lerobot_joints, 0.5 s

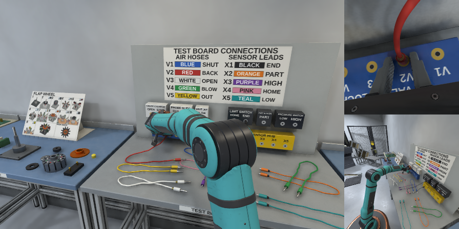R joints -30 18 90 -49 37 67, 897 357 67, 77 -9 -63, 11 99 -1, 27. Base. Camera -167 163 563, 93 14 -33, 14 -99 -1
{"j1.pos": -29.5, "j2.pos": 17.9, "j3.pos": 90.4, "j4.pos": -49.0, "j5.pos": 37.4, "j6.pos": 66.7, "grip.pos": 25, "forward.pos": 0.0, "left.pos": 0.0, "turn_left.pos": 0.0}

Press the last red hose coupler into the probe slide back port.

{"j1.pos": -29.9, "j2.pos": 17.2, "j3.pos": 90.9, "j4.pos": -49.0, "j5.pos": 37.9, "j6.pos": 66.9, "grip.pos": 25, "forward.pos": 0.1, "left.pos": 0.1, "turn_left.pos": 0.0}
